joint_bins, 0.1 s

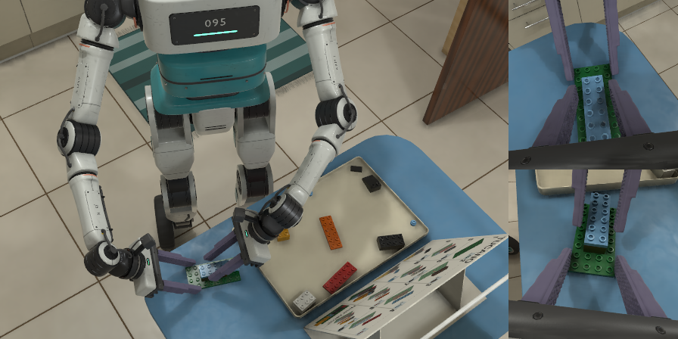R joints 45 22 -35 48 -94 81 -92, 549 -125 17, -5 73 -68, 100 7 0, 62. L joints 49 9 -53 62 -106 64 -55, 545 -73 45, 5 -66 -75, -100 -7 0, 45. Torso joints 398. Base. Camera 1241 -133 1462, -56 12 -82, 18 98 3

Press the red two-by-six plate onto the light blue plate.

128 128 128 128 128 128 128 105 128 132 129 134 129 131 130 89 128 128 128 128
